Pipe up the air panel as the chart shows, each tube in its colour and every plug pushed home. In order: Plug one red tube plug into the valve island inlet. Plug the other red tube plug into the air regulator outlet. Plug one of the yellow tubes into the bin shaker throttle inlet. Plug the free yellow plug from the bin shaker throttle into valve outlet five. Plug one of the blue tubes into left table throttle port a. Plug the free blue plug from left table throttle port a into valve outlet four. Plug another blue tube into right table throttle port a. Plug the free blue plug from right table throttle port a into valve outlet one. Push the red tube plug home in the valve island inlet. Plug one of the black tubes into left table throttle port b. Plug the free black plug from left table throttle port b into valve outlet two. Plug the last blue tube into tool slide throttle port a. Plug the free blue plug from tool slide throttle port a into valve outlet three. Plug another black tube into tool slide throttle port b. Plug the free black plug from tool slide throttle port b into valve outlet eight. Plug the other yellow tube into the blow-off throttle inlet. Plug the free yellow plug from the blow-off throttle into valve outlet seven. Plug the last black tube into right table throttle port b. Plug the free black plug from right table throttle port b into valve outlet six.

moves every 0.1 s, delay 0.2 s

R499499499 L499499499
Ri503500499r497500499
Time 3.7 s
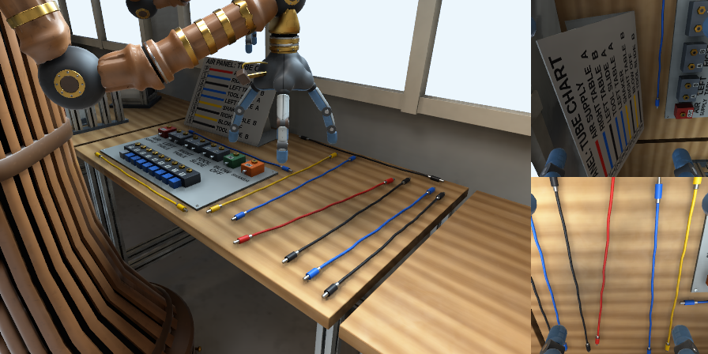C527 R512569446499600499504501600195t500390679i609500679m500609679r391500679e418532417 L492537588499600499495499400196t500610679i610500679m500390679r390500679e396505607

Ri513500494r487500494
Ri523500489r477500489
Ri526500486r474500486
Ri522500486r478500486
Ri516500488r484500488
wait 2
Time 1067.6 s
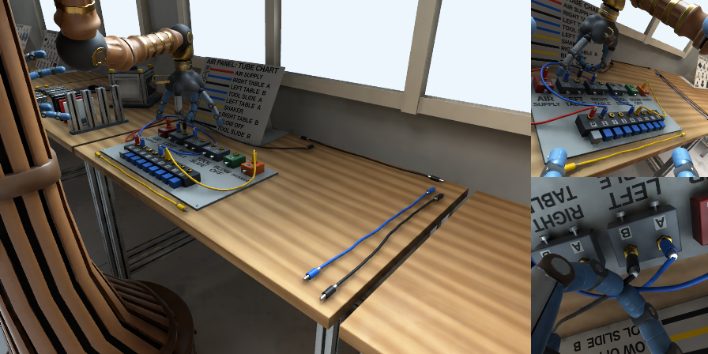C527 R433601576500600500528500596000t500491666i621500675m500509666r379500674e396527479 L337564544598498518504405468196t500610679i610500679m500391679r391500679e287495455

hold
hold
hold
hold
hold
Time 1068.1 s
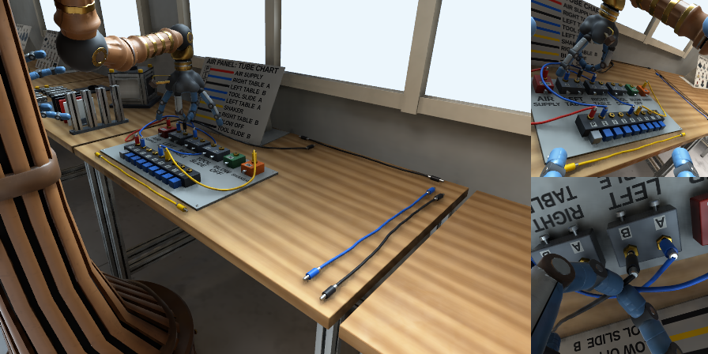C527 R433601576500600500528500596000t500491666i621500675m500509666r379500674e396527479 L337564544598498518504405468196t500610679i610500679m500391679r391500679e287495455

hold
hold
hold
hold
hold
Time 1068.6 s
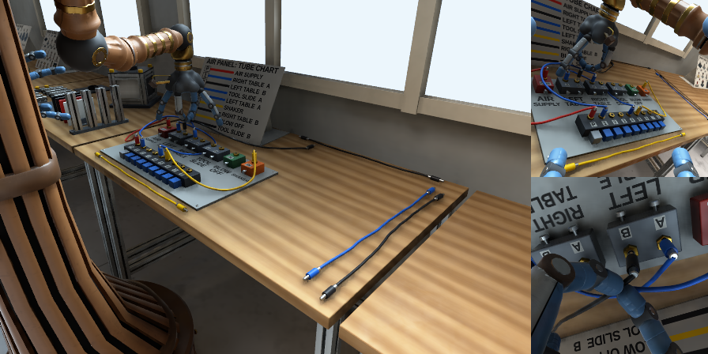C527 R433601576500600500528500596000t500491666i621500675m500509666r379500674e396527479 L337564544598498518504405468196t500610679i610500679m500391679r391500679e287495455

hold
hold
hold
R501500499
R501501499
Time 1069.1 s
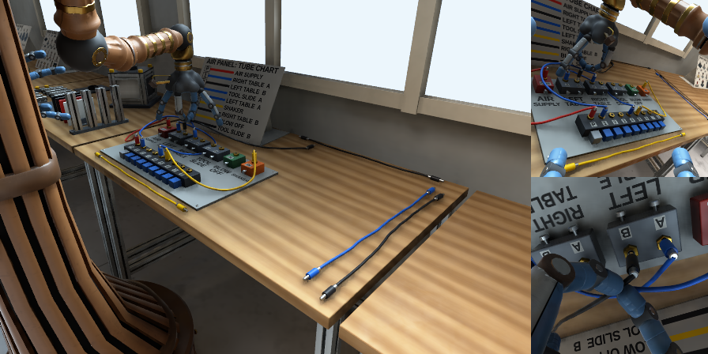C527 R433601576500600500528500596000t500491666i621500675m500509666r379500674e396527479 L337564544598498518504405468196t500610679i610500679m500391679r391500679e287495455

R501502499
R500502500
hold
R500501499
R501502499
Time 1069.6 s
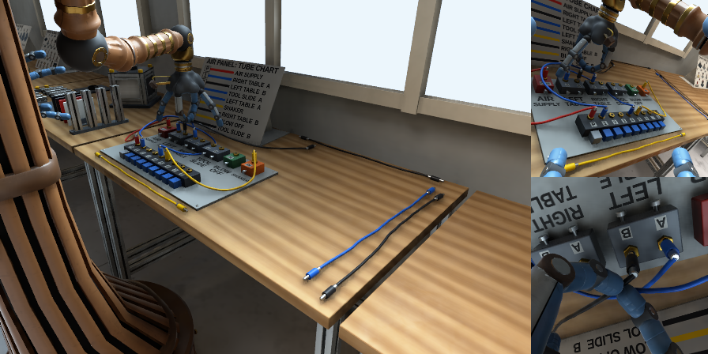C527 R434602576500600500528500596000t500491666i621500675m500509666r379500674e397527479 L337564544598498518504405468196t500610679i610500679m500391679r391500679e287495455

hold
R500501499
hold
hold
hold
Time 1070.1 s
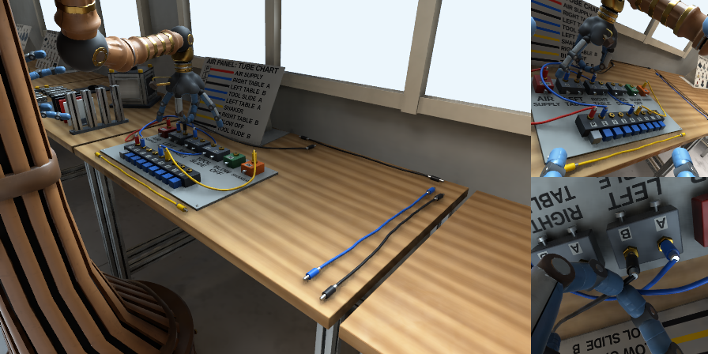C527 R433602576499600500528500596000t500491666i621500675m500509666r379500674e397527479 L337564544598498518504405468196t500610679i610500679m500391679r391500679e287495455

hold
hold
hold
hold
hold
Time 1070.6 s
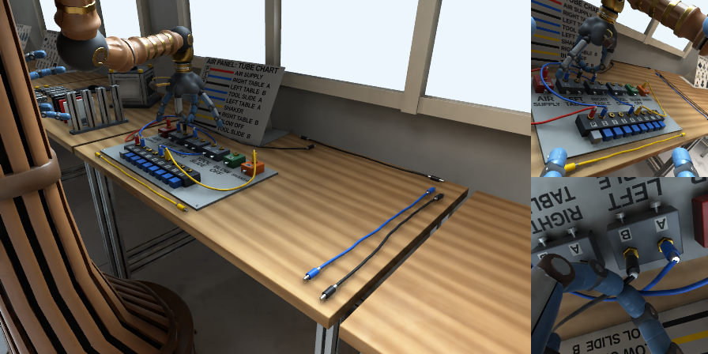C527 R433602576500600500528500596000t500491666i621500675m500509666r379500674e397527479 L337564544598498518504405468196t500610679i610500679m500391679r391500679e287495455

hold
hold
hold
Ri501500500m500489492r499500500
R501501499t500511491m500485489
R501503499t500512490i498500501m500483487r502500501
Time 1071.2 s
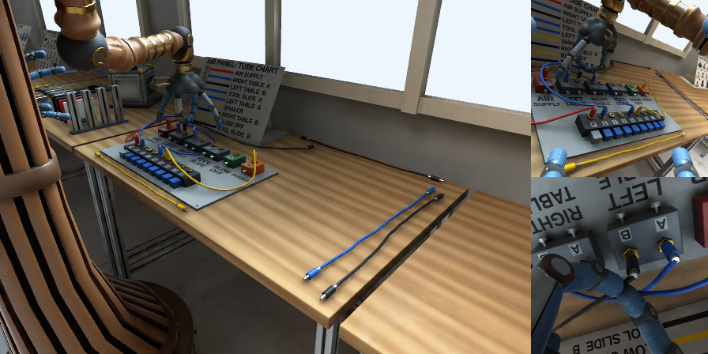C527 R433602576500600500528500596000t500491666i621500675m500509666r379500674e397527479 L337564544598498518504405468196t500610679i610500679m500391679r391500679e287495455

R501503500r504500502
R500503500i497500501r505500502
R500504500i496500501r504500502
R500504499i497500501
R500503499r502500501
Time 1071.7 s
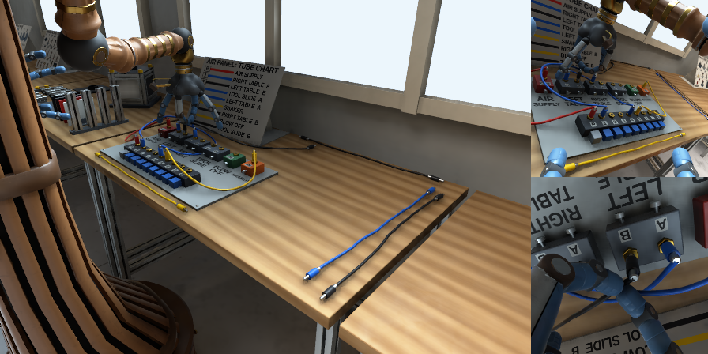C527 R433604576499600500528500596000t500491666i619500676m501509666r381500675e397527479 L337564543598498518504405468196t500610679i610500679m500391679r391500679e287495455

R500504499
R500504499i499500501
R500504499
R499505499e497498503
R499505499
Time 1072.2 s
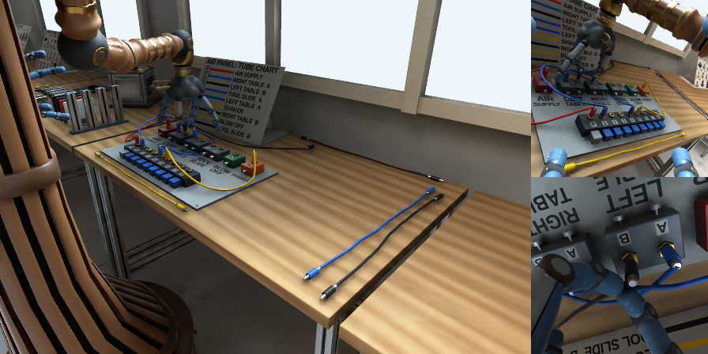C527 R433605576499600500528500596000t500491666i616500677m501509666r384500677e397527479 L337564543598498518504405468196t500610679i610500679m500391679r391500679e287495455

R499504500
R500504500
R499504499
R499505499
R499505499
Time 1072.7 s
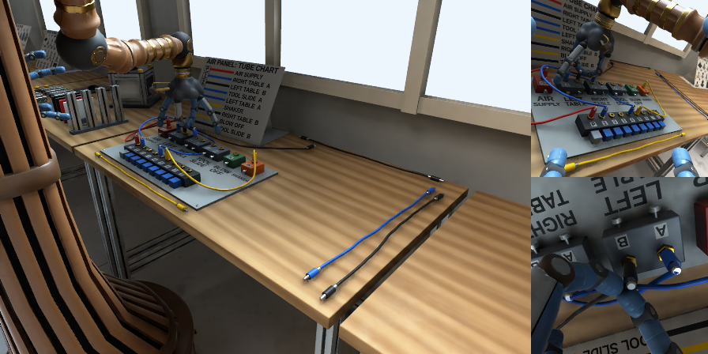C527 R432607576499600500528500596000t500492666i615500677m500509666r384500677e396526480 L337564543598498518504405468196t500610679i610500679m500391679r391500679e287495455

R499505499
hold
R500504499
hold
hold
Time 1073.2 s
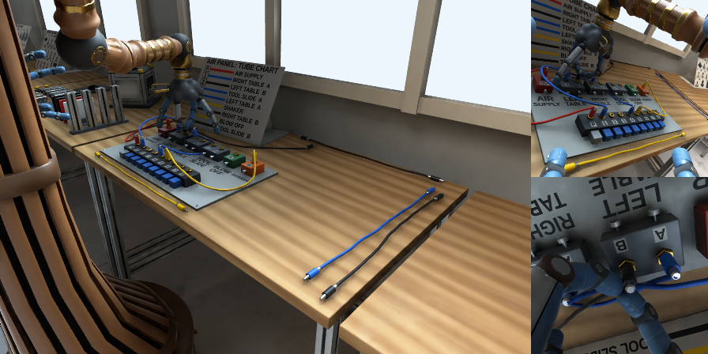C527 R432608576499600500528500596000t500492666i615500677m500509666r384500677e396526480 L337564543598498518504405468196t500610679i610500679m500391679r391500679e287495455

R501502499m500484489
R501500498t500510492m500486490
R501499498m500487491
R501499499t500509493m500488492
R500500499
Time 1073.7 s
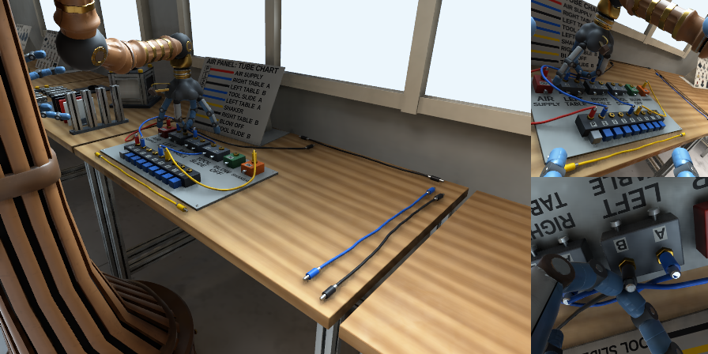C527 R432607576499600500528500596000t500491666i615500677m500509666r384500677e396526480 L337564544598498518504405468196t500610679i610500679m500391679r391500679e287495455

Rm500489492
Rt500508494i502500499m500490493r499500500
Ri503500498r497500499
Ri504500498r496500498
Rt500504495i510500495m500494495r491500495
Rt500498496i520500489m500501496r483500490
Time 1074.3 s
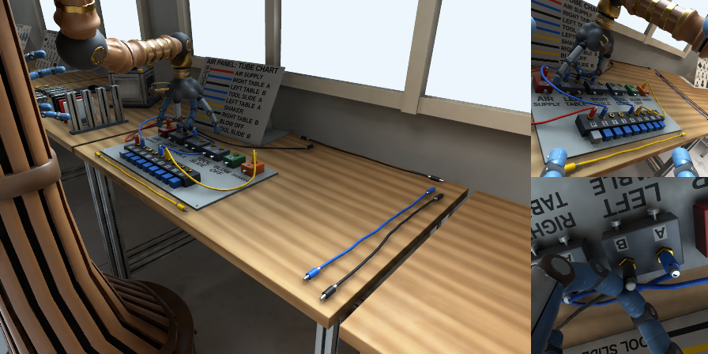C527 R432607576499600500528500596000t500491666i617500677m500509666r383500676e396526480 L337564543598498518504405468196t500610679i610500679m500391679r391500679e287495455

Rt500494497i521500487m500506497r480500487
Rt500493498i516500489m499507498r480500486
Rt500494499i508500493m499506499
Rt500498500i505500496m500505500r492500494
Ri505500496m500502500
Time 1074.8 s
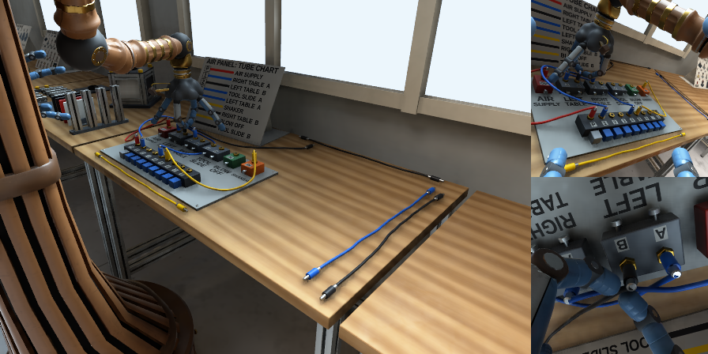C527 R432607576500600500528500596008t500486663i639500664m500513663r362500664e396526479 L337564544598498518504405468196t500610679i610500679m500391679r391500679e287495455

Rm500500501
R501498499i505500496
R501497499m500498500
R500496499
R500495500i501500499
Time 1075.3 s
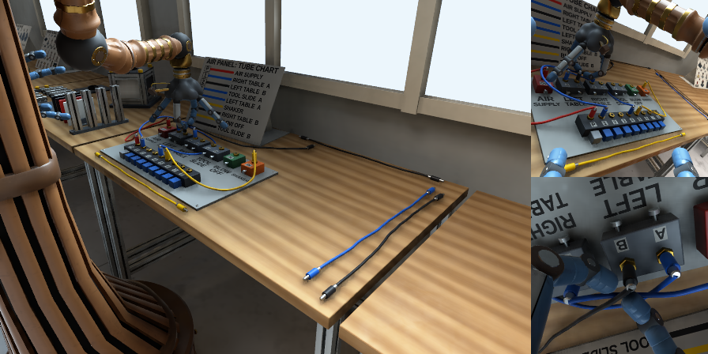C527 R432607576500600500528500596013t500484663i645500659m500517663r354500657e396526479 L337564544598498518504405468196t500610679i610500679m500391679r391500679e287495455

R500493499i502500498
R500491499
R500491499
R501493500
R501496499
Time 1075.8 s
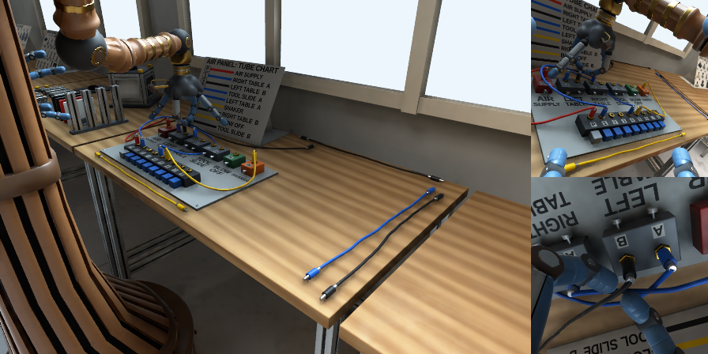C527 R432604576500600500528500596012t500484663i644500659m500516663r354500658e396527479 L337564544598498518504405468196t500610679i610500679m500391679r391500679e287495455

hold
hold
hold
R499499500t500505500i502500498m500495500
R498499500
R497500501t500505500m500495500
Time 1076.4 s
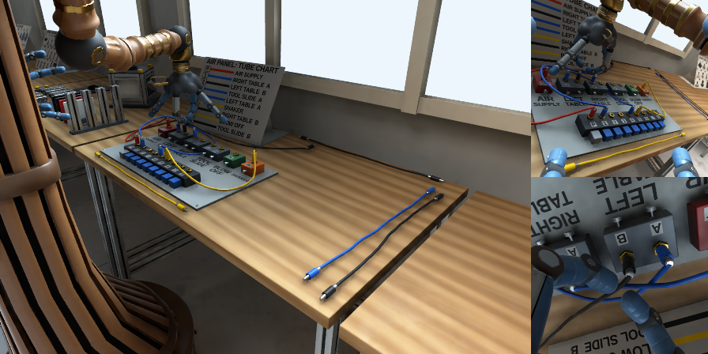C527 R432602576500600500528500596012t500484663i644500660m500516663r354500658e396526479 L337564544598498518504405468196t500610679i610500679m500391679r391500679e287495455

R496500501t500505500m500495500
R496499501t500505500m500495500
R496499501t500501499m500498499
R497499501t500503497i500500499m500495496r503500502
R498499500t500504497i496500503m500494495r507500506
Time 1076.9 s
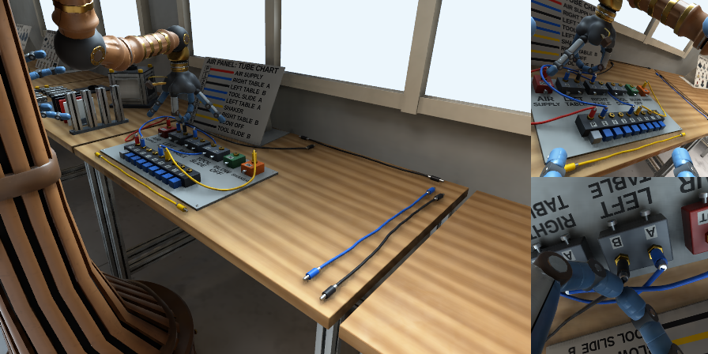C527 R430602577500600500528500596000t500492663i643500660m500509664r354500658e395526479 L337564544598498518504405468196t500610679i610500679m500391679r391500679e287495455

R499499500i494500505r508500507
Ri495500504r508500506
Ri497500502r508500506
Rr507500505
R500500499i499500501r508500505
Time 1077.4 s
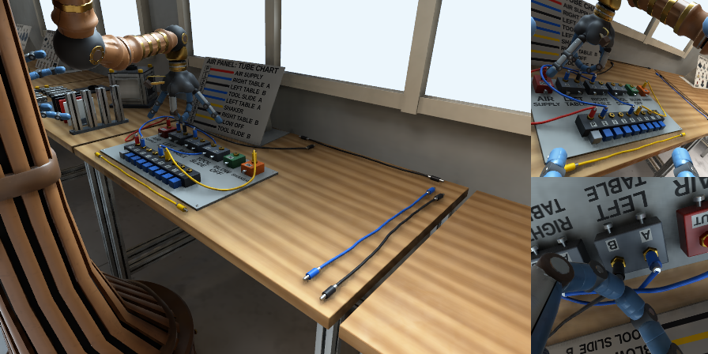C527 R428602578500600500528500596000t500493662i635500667m500508662r362500664e395526480 L337564544598498518504405468196t500610679i610500679m500391679r391500679e287495455

hold
R500501499r506500503
R500502498i501500499r506500503
R500503498r506500503
R501503499
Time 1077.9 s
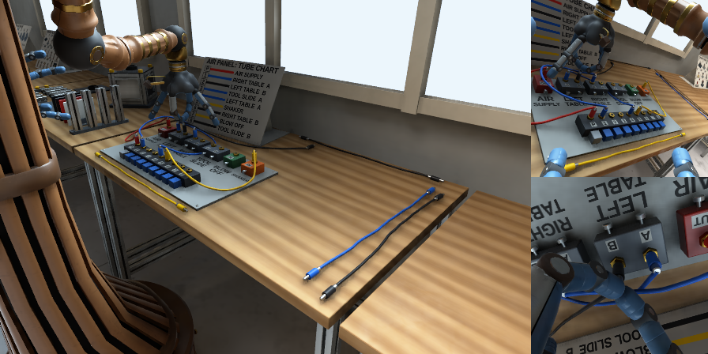C527 R428602578500600500528500596000t500493662i632500669m500508662r373500671e395526480 L337564544598498518504405468196t500610679i610500679m500391679r391500679e287495455

R501503499i497500502
R500503499i496500502
R500504499
R501505499i497500501
R501506498i496500502
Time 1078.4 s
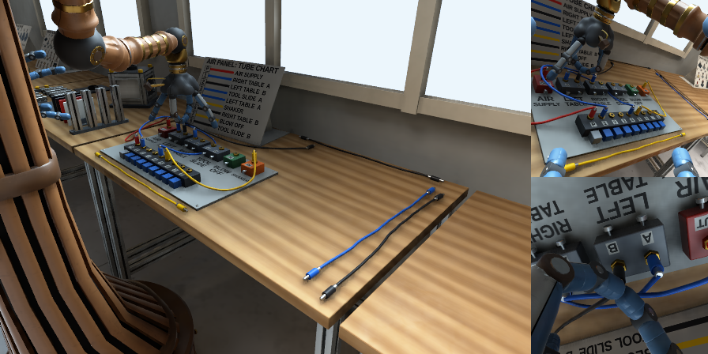C527 R428603577500600500528500596000t500493662i630500670m500508662r378500674e395526479 L337564544598498518504405468196t500610679i610500679m500391679r391500679e287495455

R501506498i495500503
R501507499i495500503
R501508499i496500502
R500508499
R500507499
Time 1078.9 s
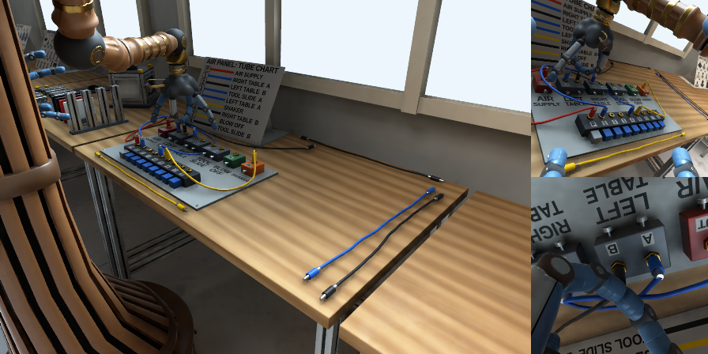C527 R428604577500600500528500596000t500494661i623500674m500507661r378500674e395526479 L337564543598498518504405468196t500610679i610500679m500391679r391500679e287495455

R500507499
R500507499499500500500
R500508499
hold
hold
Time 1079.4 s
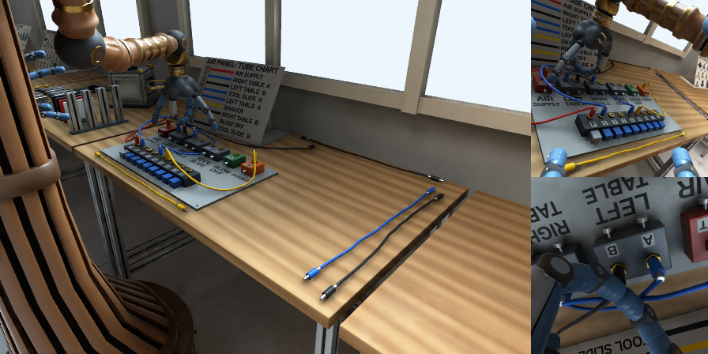C527 R428605577500600500528500596000t500494660i621500675m499507660r378500674e395526480 L337564543598498518504405468196t500610679i610500679m500391679r391500679e287495455

R500505498
R500502498e497499500
R500498498
R500493499
R501489499
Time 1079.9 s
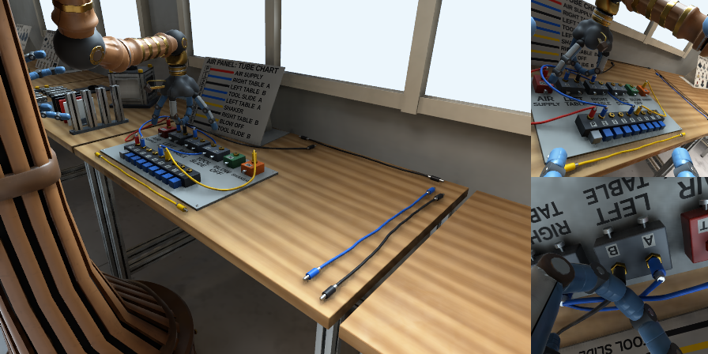C527 R428605577500600499528501596000t500494661i621500675m499507661r378500674e395526480 L337564543598498518504405468196t500610679i610500679m500391679r391500679e287495455

R501488499
R501491499
R501494499
hold
R500499499
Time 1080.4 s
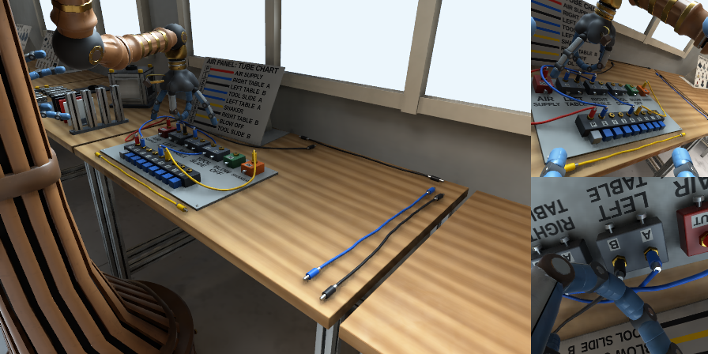C527 R428600577500600499528501596000t500494662i621500675m499507662r378500674e394526480 L337564543598498518504405468196t500610679i610500679m500391679r391500679e287495455

hold
hold
R501493499t500501499i503500499m501497498r498500499
R502485498t500496500i512500493m501503500r489500494
R504478496t500490501i516500490m500509501r484500490
R507476493t500489501i520500486m500511501r484500489
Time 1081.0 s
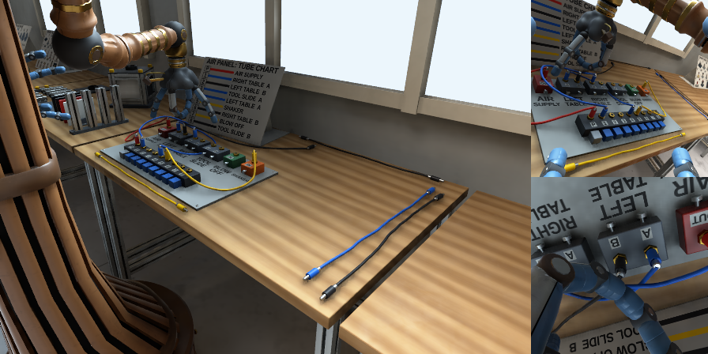C527 R428598577500600499528501596000t500494662i623500674m500507662r378500674e394526480 L337564544598498518504405468196t500610679i610500679m500391679r391500679e287495455

R509480491i516500488r485500488e499501497
R511487489
R516494484500499500500r493500495
R521498479500498500500
R527500474500498500500
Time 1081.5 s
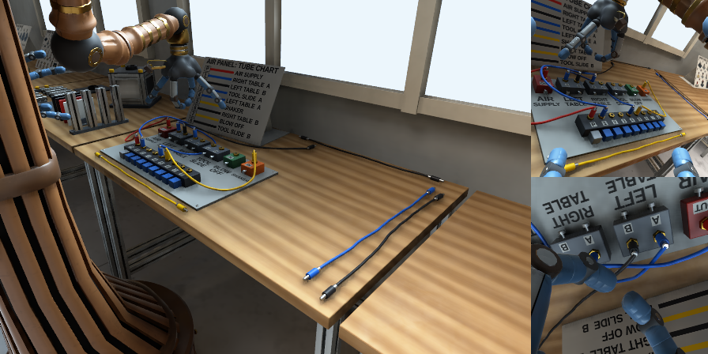C527 R433588573500600500528500596016t500482663i645500658m500518663r356500659e394527477 L337564544598498518504405468196t500610679i610500679m500391679r391500679e287495455

R533501470500498501500
R536500467499497501500e541515470
R538500466499497500500e552514466
R540501466499497500500
R540501469500498501500
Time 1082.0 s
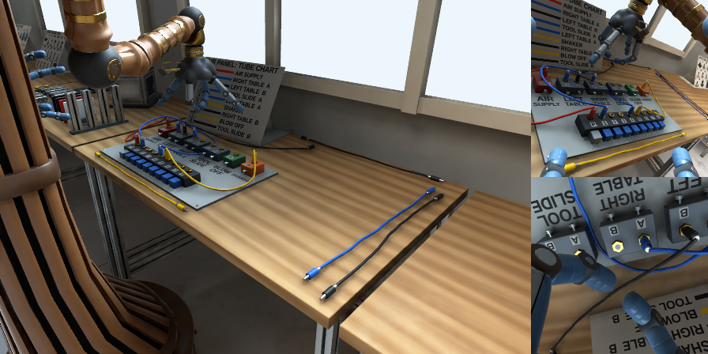C527 R449587557500600500523500597016t500482663i646500658m500518663r354500657e409534464 L337564543598498518504405468196t500610679i610500679m500391679r391500679e287495455

R540500476500498501500
R541499481500497501500
R540499488500497500500
R538499493500498500500
R538501496499497500500
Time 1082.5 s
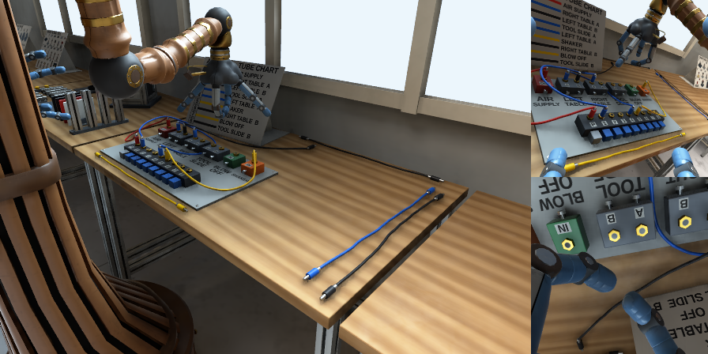C527 R471587543499600500518500598016t500482663i646500658m500518663r354500657e424537453 L337564543598498518504405468196t500610679i610500679m500391679r391500679e287495455

R539504497499497499500
R540506497500497498500
R540506497500497498500
R539507498500497499500
R537508499500497499500
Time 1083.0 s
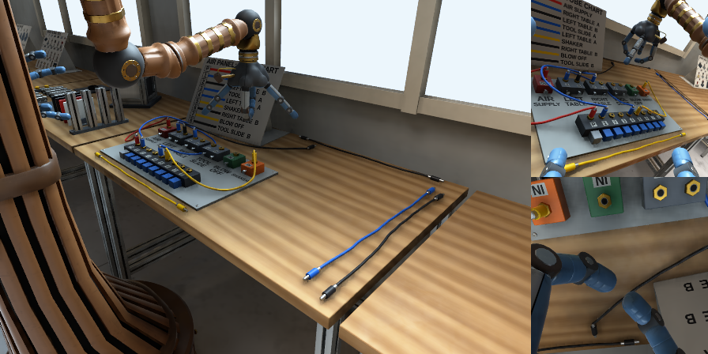C527 R492589541499600499512501599016t500482663i646500658m500518663r354500657e421534467 L337564544598498519504405468196t500610679i610500679m500391679r391500679e287495455

R535509498500497498500e508492524
R532509498500497498500
R529509499500497499500
R526509500500497499500
R523509503
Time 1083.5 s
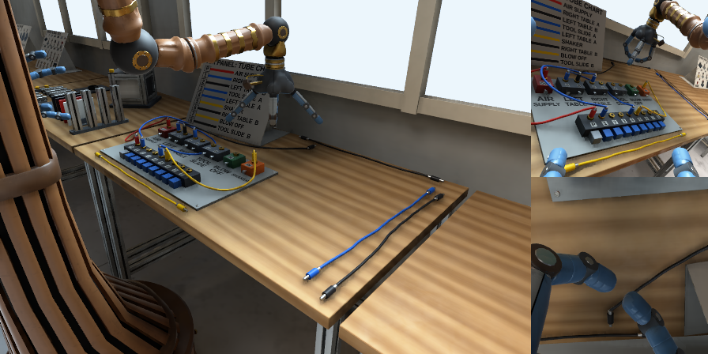C527 R511594540498600499506501600016t500482663i646500658m500518663r354500657e425529482 L337564544598498518504405468196t500610679i610500679m500391679r391500679e287495455

R523508508500499498500
R522508514
R521510517
R521511520501499499500
R520511522
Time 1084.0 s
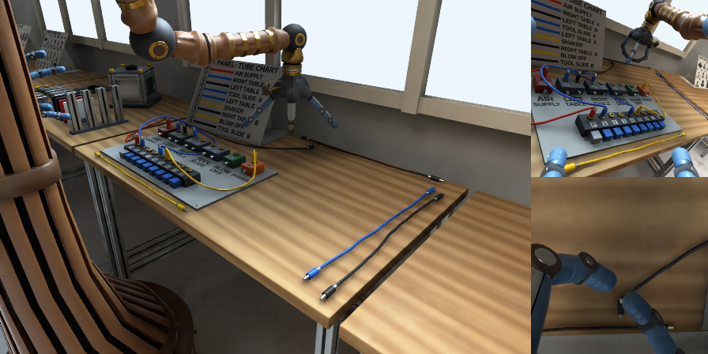C527 R524599544499600499503501600016t500482663i646500658m500518663r354500657e434524492 L337564544598498518504405468196t500610679i610500679m500391679r391500679e287495455

R518511521
R515511520e519483518
R511510518500499498500
R508510517
R505511512
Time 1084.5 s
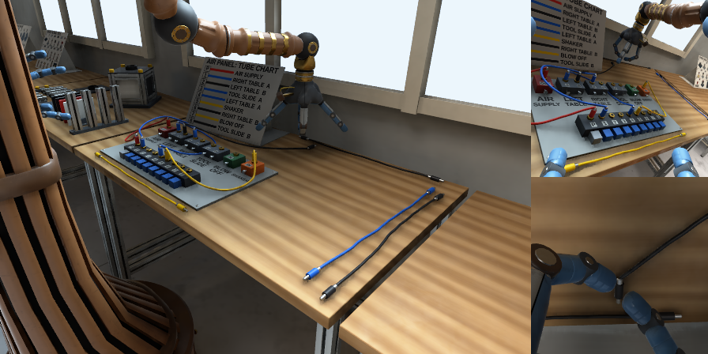C527 R534606555499600499502501600016t500482663i646500658m500518663r354500657e447515503 L337564544598498518504405468196t500610679i610500679m500391679r391500679e287495455

R502511507
R500511504
R499512502501499500500
R498512501
R498511501
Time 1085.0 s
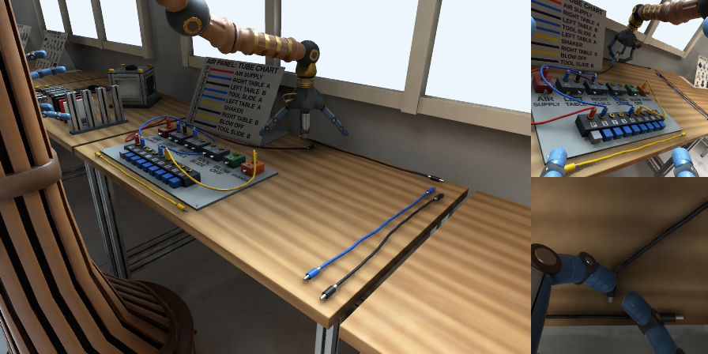C527 R536613561500600499501501600016t500482663i646500658m500518663r354500657e454510506 L337564544598498518504405468196t500610679i610500679m500391679r391500679e287495455

R497508501
R497506500
hold
hold
hold
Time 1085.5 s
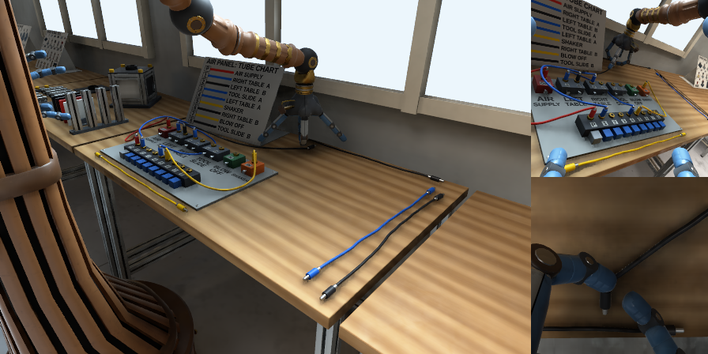C527 R535618561500600499501501600016t500482663i646500658m500518663r354500657e456509506 L337564544598498518504405468196t500610679i610500679m500391679r391500679e287495455

hold
R500502498
R500504498
R500505498
R501505499
R500505499
